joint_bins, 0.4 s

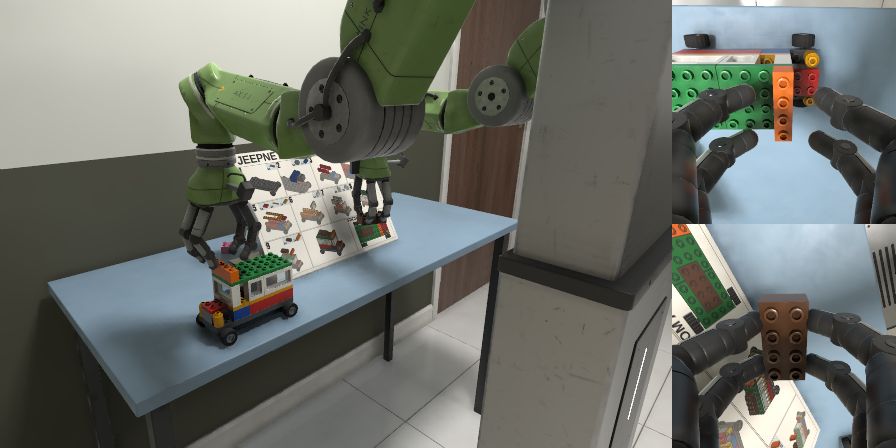R joints 3 -31 60 63 36 -112 -123, 414 -218 118, 0 -2 -100, -92 39 -1, 25, tips 18 -20 146, 18 21 146, -18 21 146, -18 -20 146. L joints -1 -38 56 79 41 -120 -49, 376 194 144, 1 1 -100, 1 100 1, 39, tips 18 27 146, 18 -28 147, -18 -27 146, -18 27 146. Torso joints 833. Base. Camera -232 518 413, 69 -66 -31, -69 -72 0

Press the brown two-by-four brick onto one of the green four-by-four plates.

96 126 135 128 130 122 146 21 128 128 128 128 128 128 128 128 128 128 128 128 128 126 133 129 131 122 132 79 128 128 128 128 128 128 128 128 128 128 128 128 128 128 128 128
